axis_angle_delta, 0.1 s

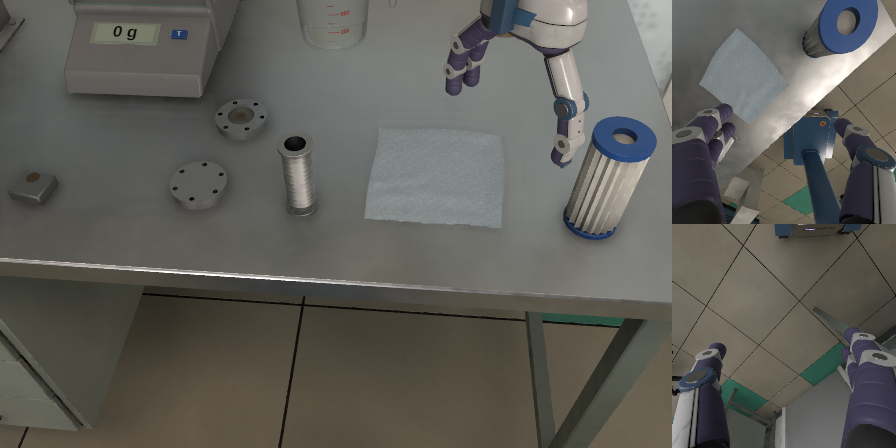R 658 -225 92, 0 0 -100, 0 100 0, 126, tips 0 -75 146, 12 74 147, -12 74 147. L 656 232 173, 0 0 -100, -8 -100 0, 113, tips 0 66 146, 12 -64 147, -12 -64 147. Camera 252 -32 565, 38 52 -77, 78 -63 -4

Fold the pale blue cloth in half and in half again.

right position: 0.1 0.1 0.0; rotation: -0.21 -0.97 0.09 0.1
left position: -0.4 1.3 -1.3; rotation: 0.03 -0.03 -1.00 9.0; gripper: 9.8; thumb: 0.0 -0.7 -0.1; index: 0.0 1.1 -0.1; middle: 0.0 1.1 -0.1
